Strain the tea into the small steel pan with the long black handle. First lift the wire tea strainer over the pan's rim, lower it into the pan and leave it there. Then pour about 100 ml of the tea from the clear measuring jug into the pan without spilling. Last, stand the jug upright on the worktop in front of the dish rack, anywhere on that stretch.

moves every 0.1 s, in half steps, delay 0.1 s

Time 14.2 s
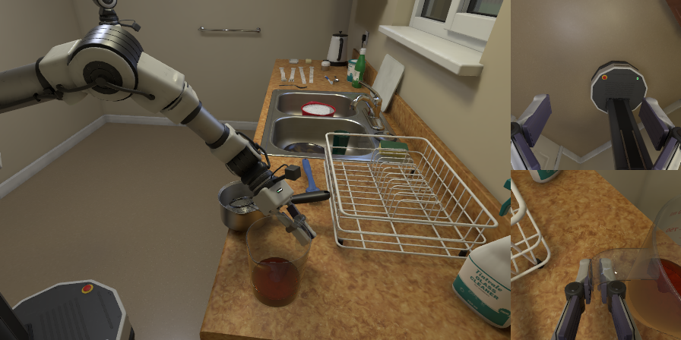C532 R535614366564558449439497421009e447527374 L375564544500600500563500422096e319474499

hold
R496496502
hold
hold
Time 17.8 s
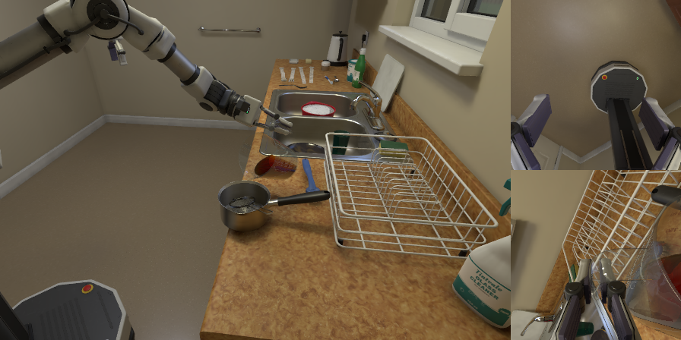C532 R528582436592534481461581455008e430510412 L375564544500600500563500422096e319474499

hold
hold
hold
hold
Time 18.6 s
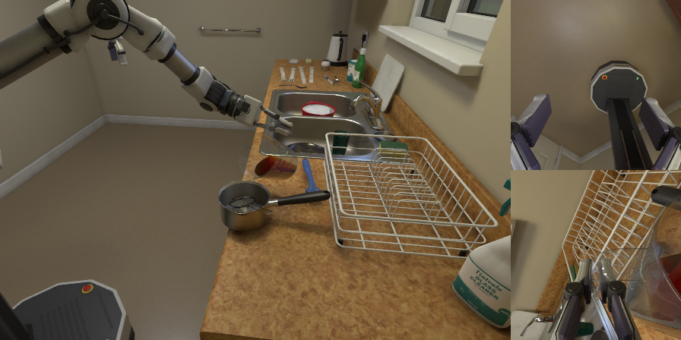C532 R528582436592534481461581456008e430509412 L375564544500600500563500422096e319474499

R486482489511500490500
R483480485512502488500
R485480486511502490500
R487482487510502492500
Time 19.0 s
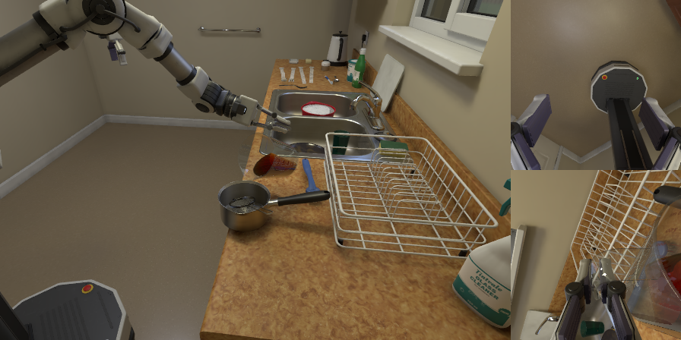C532 R525579434594528483467587463008e429506409 L375564544500600500563500422096e319474499

R489486491509500494500
R490488494506500494500
R493490496
R493492496501502498500
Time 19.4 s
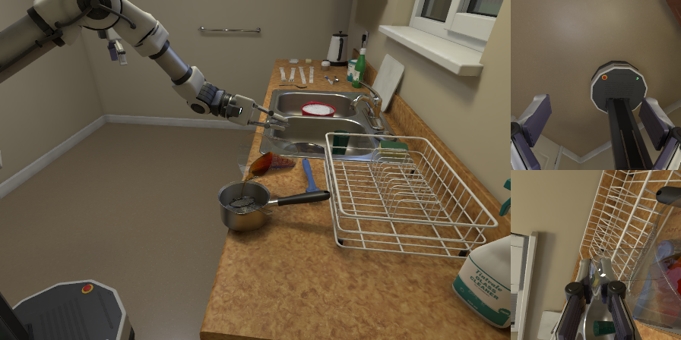C532 R524577432596525485471590468008e429505408 L375564544500600500563500422096e319474499

R493492496504500498500
R493492496504500498500
R494494494502500497500
R494494494
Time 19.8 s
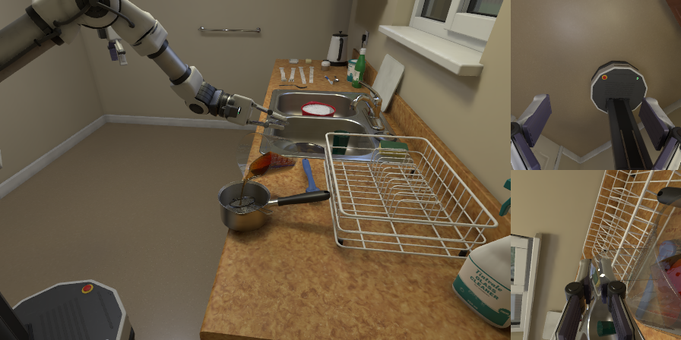C532 R523576432596524485473591470008e429504407 L375564544500600500563500422096e319474499

R493494496502500497500
R493492496504500498500
R493492496504500498500
R493492496
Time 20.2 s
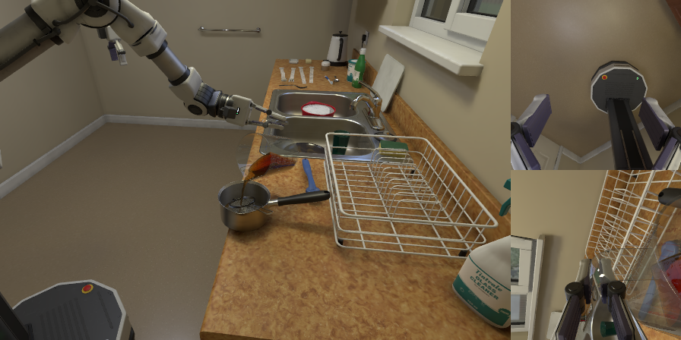C532 R523576431596522485474592472008e429503407 L375564544500600500563500422096e319474499

R493492496502500497500
R493492496
R493492496504500498500
R493492496
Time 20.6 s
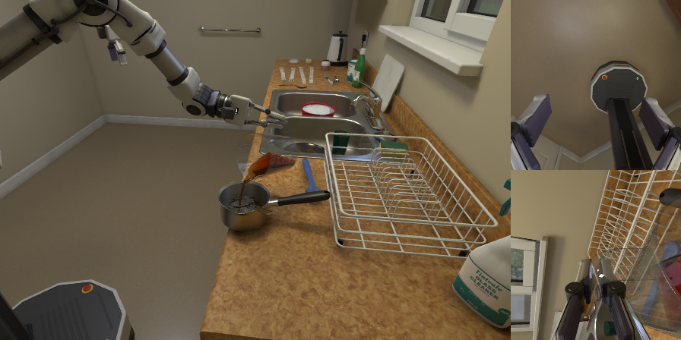C532 R522575430597521486476593473008e428503406 L375564544500600500563500422096e319474499

R494492494504500498500
R494492494502500497500
R493494496502500497500
R493494496
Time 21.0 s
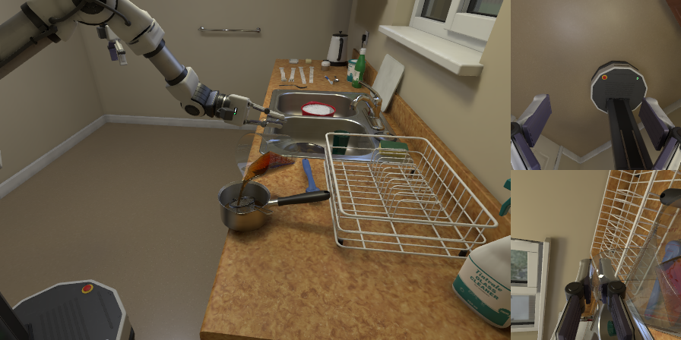C532 R522574429597519486478594475008e428502405 L375564544500600500563500422096e319474499

R493494496502500497500
R493492496504500498500
R493494496504502498500
R493494496
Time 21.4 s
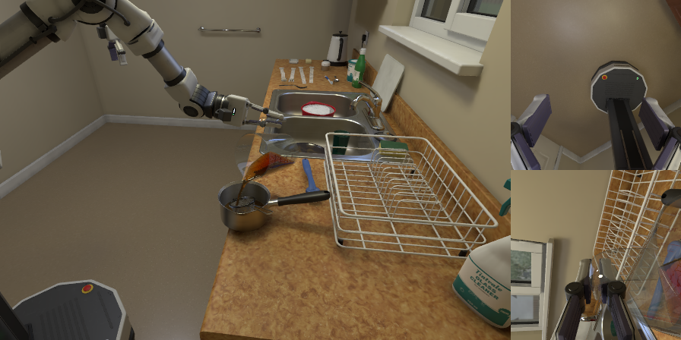C532 R521574429597518487479595477008e428502405 L375564544500600500563500422096e319474499

R495496497501500498500
hold
R499498502497500501500
R503502507494500506500
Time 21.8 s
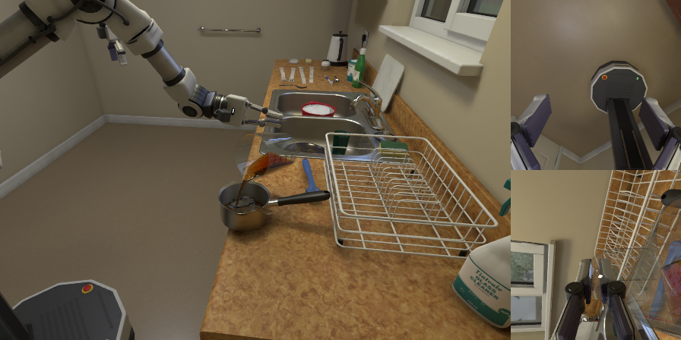C532 R521573428598517487480596478008e428502404 L375564544500600500563500422096e319474499

R508510514489500510500
R514516520485500514500
R516522524481500516500
R516522524480498518500
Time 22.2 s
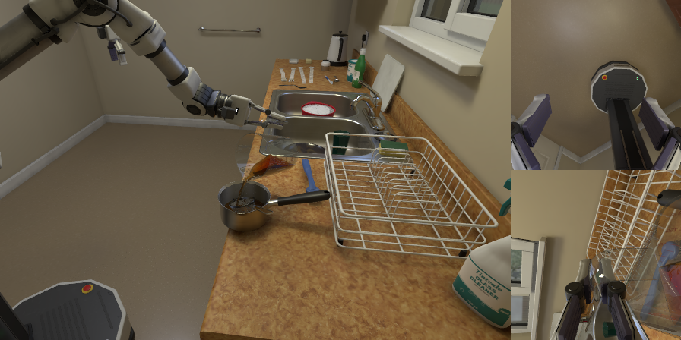C532 R523576431596524484472591469008e429505408 L375564544500600500563500422096e319474499

R514520520481498516500
R509516517485498514500
R505510510489500510500
R501504505494500506500
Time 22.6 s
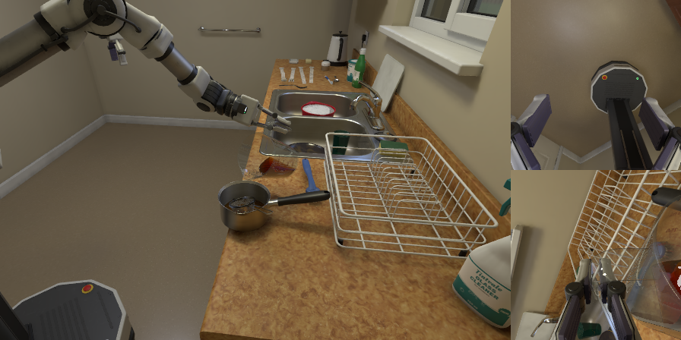C532 R527581435593532481463583459008e429508411 L375564544500600500563500422096e319474499

R499500502
hold
hold
hold
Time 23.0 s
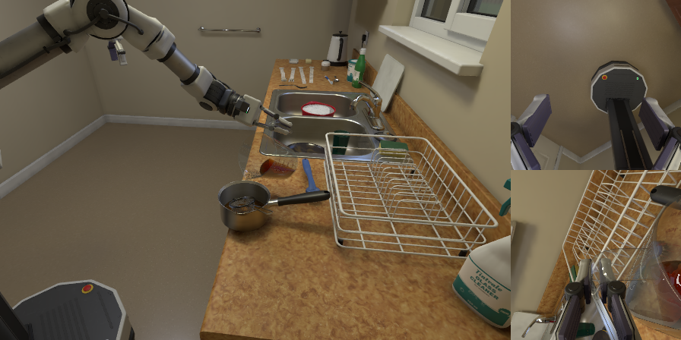C532 R527582436592534480461581457008e429510412 L375564544500600500563500422096e319474499

R498498503496498502500
R499500509492496505500
R500504516488494509500
R501508522483490513500
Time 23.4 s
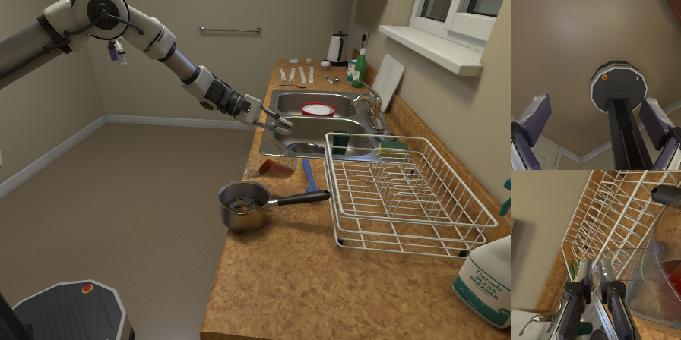C532 R528582437592535481460579454008e429510413 L375564544500600500563500422096e319474499

R501512529478486517500
R500518531475484518500
R500524531472484518500
R501526529472484518500
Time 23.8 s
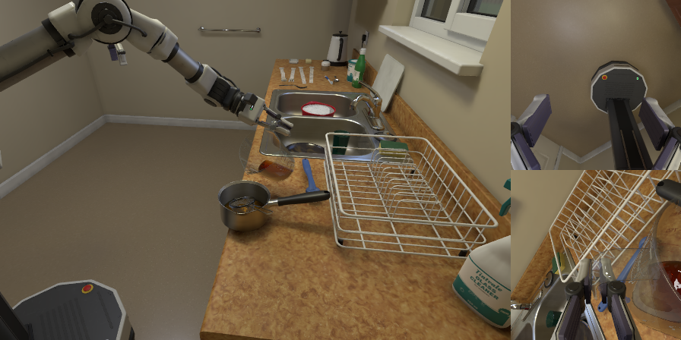C532 R529585443589542482456567440008e429513415 L375564544500600500563500422096e319474499

R501528529472484518500
R501528529472482516500
R501528529472482516500
R502528527470484515500
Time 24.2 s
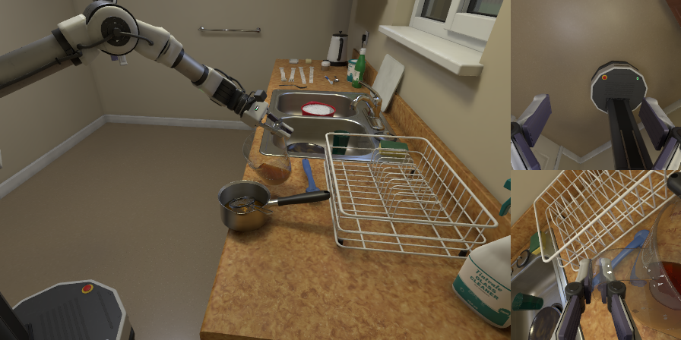C532 R530593450584551483457544421008e430522420 L375564544500600500563500422096e319474499

R502530524470484515500
R503532523468484514500
R499534521469484512500
R497538517468484511500
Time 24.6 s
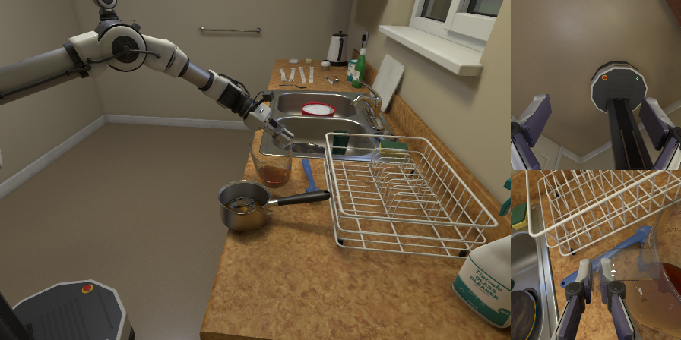C532 R531599454581555481462525411008e431529423 L375564544500600500563500422096e319474499

R497538512470486510500
R497540510474488508500
R494536506481490505500
R495532501486492503500
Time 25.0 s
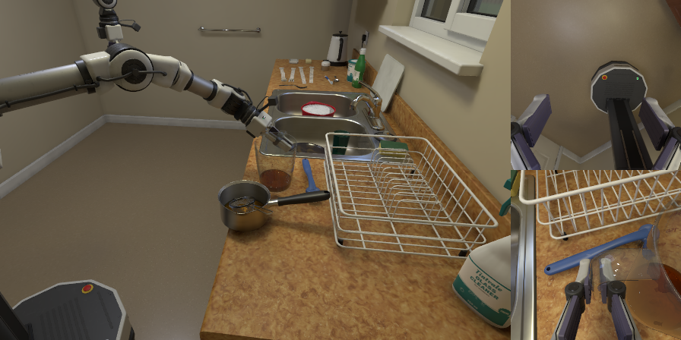C532 R531609458579557477471501404008e431544427 L375564544500600500563500422096e319474499

R494522499
R492516498497498501500
R494506499
R495504497
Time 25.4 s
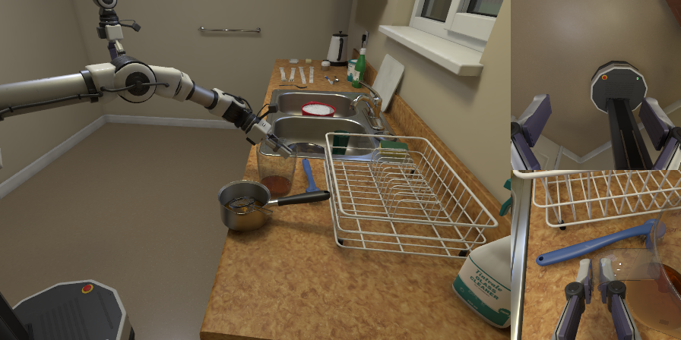C532 R531613459579557476474497404008e431548428 L375564544500600500563500422096e319474499

hold
hold
R495498497500500500500
hold
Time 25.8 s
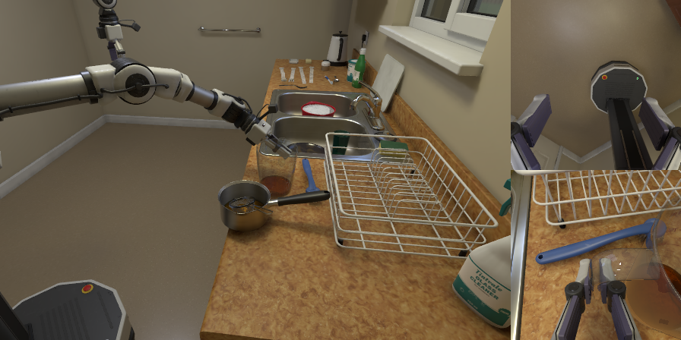C532 R531614459579557476474496404008e431548428 L375564544500600500563500422096e319474499

hold
hold
R495496497500500500500
hold
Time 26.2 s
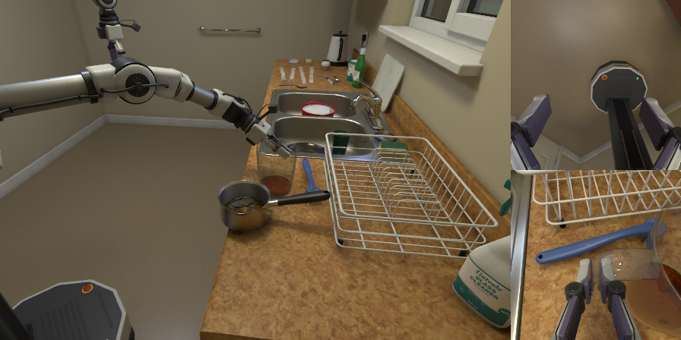C532 R531614459579557476474496404008e431548428 L375564544500600500563500422096e319474499

hold
hold
R495496497500500500523
hold
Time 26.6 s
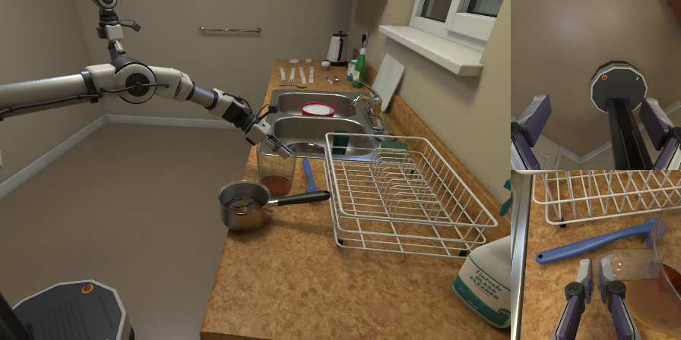C532 R531614459578557477474496404008e431548427 L375564544500600500563500422096e319474499

R495498497
hold
R495498497
R492496498499500497500
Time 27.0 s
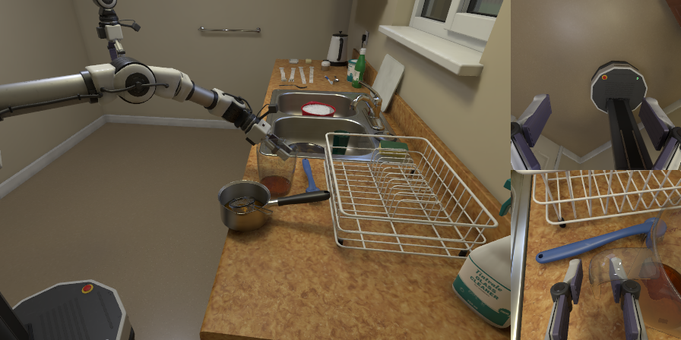C532 R531614459578558477474496404032e431548427 L375564544500600500563500422096e319474499

R485494498
R472484504501502498500
R458470507
R443458512
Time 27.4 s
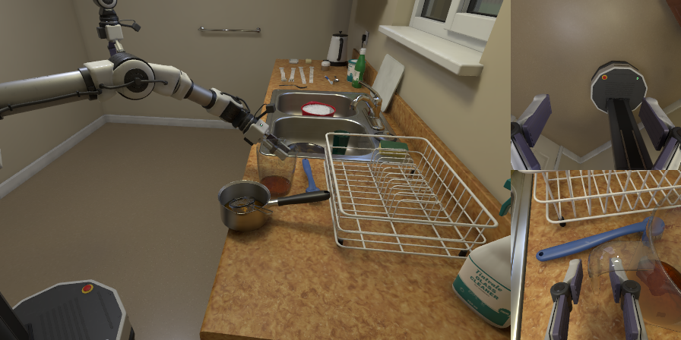C532 R529613459579557476474497404032e430545428 L375564544500600500563500422096e319474499

R434452516
R435454515
R443460512
R460470508
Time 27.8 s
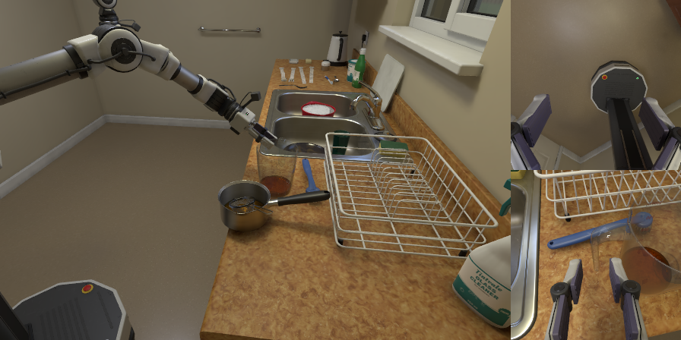C532 R517604463579556477474497404032e424529432 L374564544500600500563500422096e319474499

R475480506
R488492500
R494496499
hold
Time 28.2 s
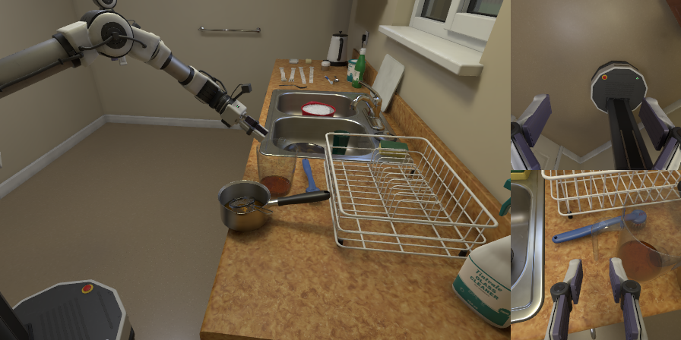C532 R511600464579557476473497404031e420523433 L374564544500600500563500422096e319474499

hold
hold
hold
hold
